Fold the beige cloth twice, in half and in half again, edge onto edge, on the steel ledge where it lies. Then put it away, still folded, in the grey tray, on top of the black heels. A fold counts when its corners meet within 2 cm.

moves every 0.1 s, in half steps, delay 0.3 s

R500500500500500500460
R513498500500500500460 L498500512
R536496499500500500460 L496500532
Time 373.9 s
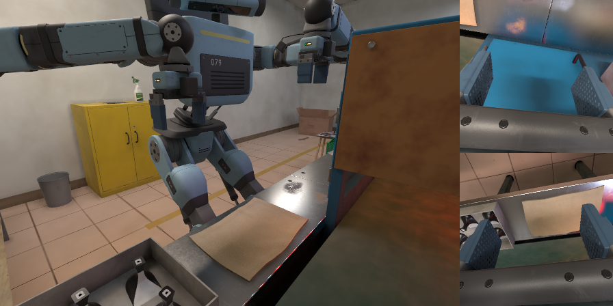C516 R475519374500600500569500573094e375481369 L562495416500600500569500573094e622463495

R561494499500502500460 L496500556
R582490500e603574463 L494500574
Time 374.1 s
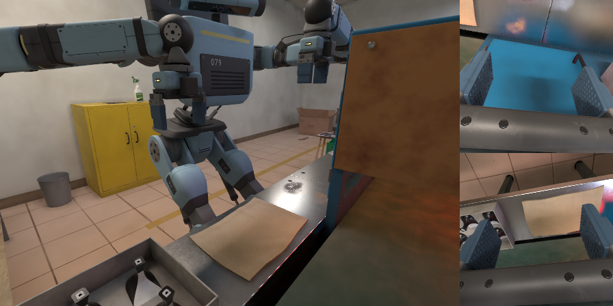C516 R477519374500600500569500573071e377484369 L562495418501600500569500573094e623463496

R592488501e612530455 L491500583
R595486500e606504455 L490500587
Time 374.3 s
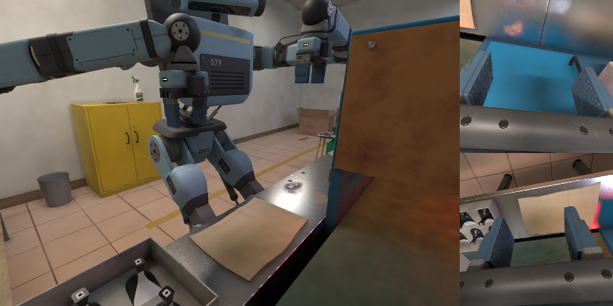C516 R485518374500600500569500572042e385495366 L561495425501600500569500573094e625463499

R595488500e598490459 L490500587
R593490500500502500500e595476462 L490500585
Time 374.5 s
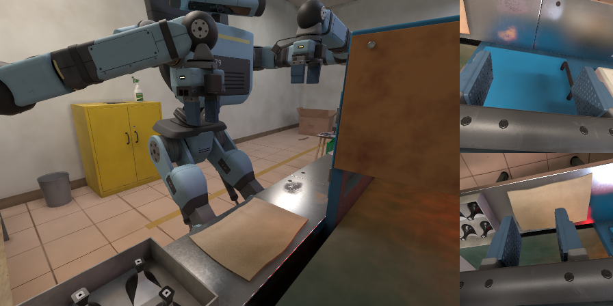C516 R492517374500600500569500572042e397499361 L561495432501600499569500573094e628464505

R593488500e589468467 L492500586
R593488500e590456471 L492500588
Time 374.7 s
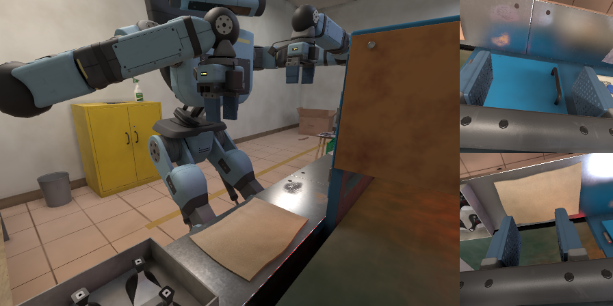C516 R503515374500600500569500572042e409498357 L559495442501600499569500573094e631464511

R580490500e573458478 L492500575
R559492501501502498500e553476488 L492500554
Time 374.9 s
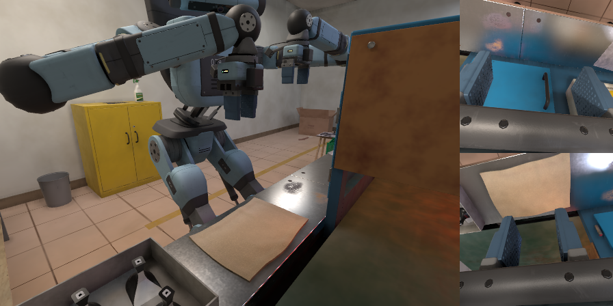C516 R514514374499600500570501571042e420494353 L559495452501600499569500573094e634464516

R534496499e529492495 L494500532
Re509500499
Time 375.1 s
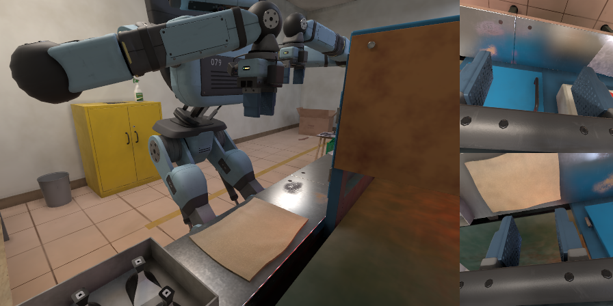C516 R525513374499600500570501571042e429489350 L558495462501600499569500573094e635464521

R502500501 L499500502
hold
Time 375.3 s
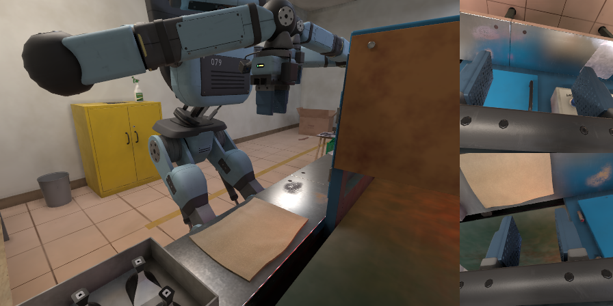C516 R527512374499600500571500571042e433488350 L557495464501600499569500573094e636464524

hold
Re495484496
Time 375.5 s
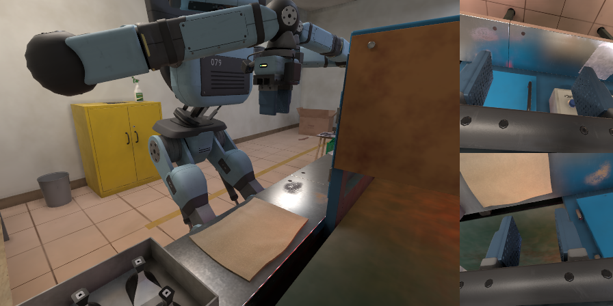C516 R528512374500600500571500571042e433488350 L557495465500600500569500573094e636464524

Re494460492
R500500500e492454491
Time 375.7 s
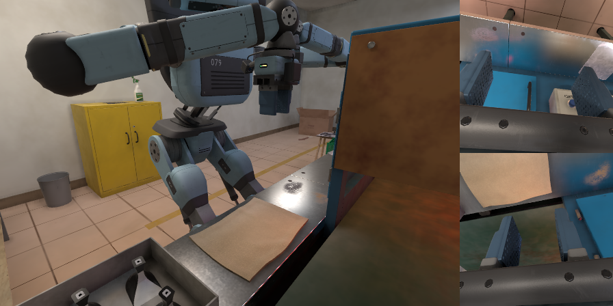C516 R528512374500600500571500571042e433488350 L557495465500600500569500573094e636464524

Re494450492
Re492450493
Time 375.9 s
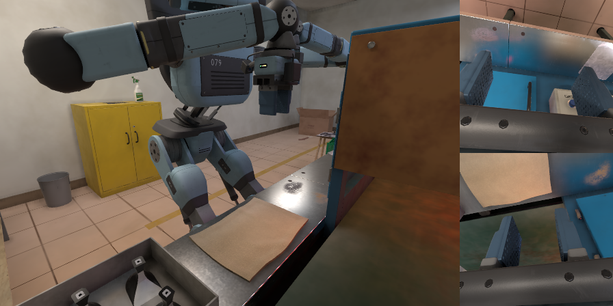C516 R528512374500600500571500571042e433484349 L557495465500600500569500573094e636464524

Re496450494
Re499448496
